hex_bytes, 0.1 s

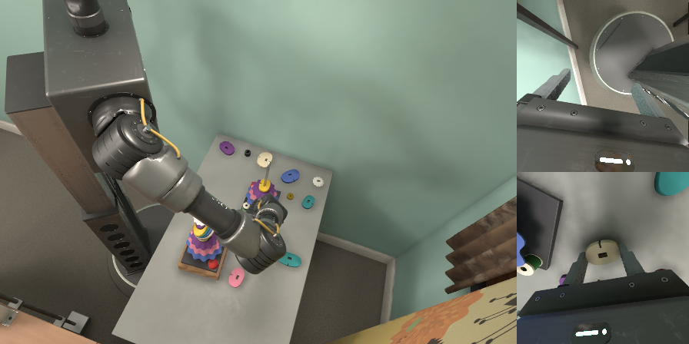R 94 1202 466, 0 100 0, 35 0 -94, 57. L -365 1297 774, 35 93 -11, -66 16 -74, 110. Base. Camera 1967, 8 84 53, 100 -9 0

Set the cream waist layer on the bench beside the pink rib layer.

7EF87576880080974D80D800800800800800800000800800800
